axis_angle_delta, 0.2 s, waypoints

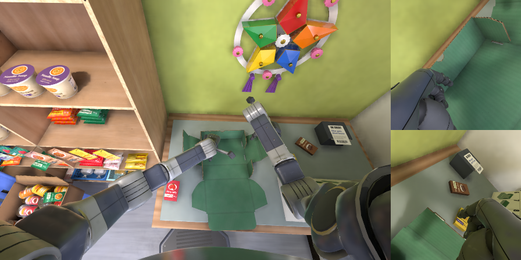R 478 -372 988, -4 0 -100, 4 -100 -1, 70, tips 15 -12 123, 16 102 125, 6 44 74, -10 40 66, -21 39 60. L 486 -141 887, -1 -1 -100, -90 43 0, 72, tips 15 12 123, 15 -106 123, 6 -44 74, -10 -40 66, -21 -39 59. Base. Head -6 57. Camera 103 -9 1687, 54 -5 -84, -10 -99 0

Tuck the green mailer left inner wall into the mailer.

right position: 1.0 1.6 -0.1; rotation: 0.02 0.03 1.00 2.0; thumb: 0.1 0.0 0.0; index: 0.0 0.3 -0.1; middle: 0.0 0.0 -0.1; ring: 0.0 0.0 0.0; little: 0.1 -0.1 0.0
left position: 0.3 1.6 0.0; rotation: 0.02 0.03 1.00 2.0; thumb: 0.0 0.0 0.0; index: 0.0 0.0 0.1; middle: 0.0 0.0 0.0; ring: 0.0 0.0 0.0; little: 0.0 0.0 0.0
base: 0.3 -0.1 -1.8
